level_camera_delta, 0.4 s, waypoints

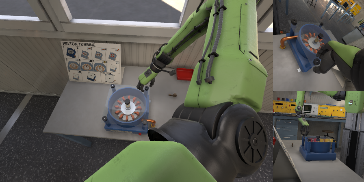R 61 581 399, 7 99 9, -90 10 -42, 40, tips 15 19 125, 24 74 126, 6 74 125, -10 40 66. Base. Head -37 57. Camera 759, 0 84 54, 100 0 0

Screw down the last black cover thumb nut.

R500500500500500500489t500506500i500494500m500495500r500500500 B500500500
